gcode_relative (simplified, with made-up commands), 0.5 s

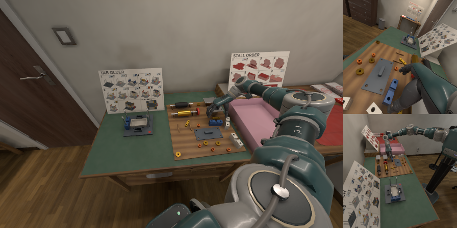R 390 -534 92, -22 15 -96, 52 85 1, 94, tips 15 -8 124, 24 101 125, 6 101 125, -10 40 66, -21 38 59. Base. Head -30 47. Camera 121 -47 623, 59 -34 -73, -50 -86 0

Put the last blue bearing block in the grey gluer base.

G91 G1 X-0.9 Y-0.7 Z-1.1 A0.0 B0.0 C0.0 S94.5
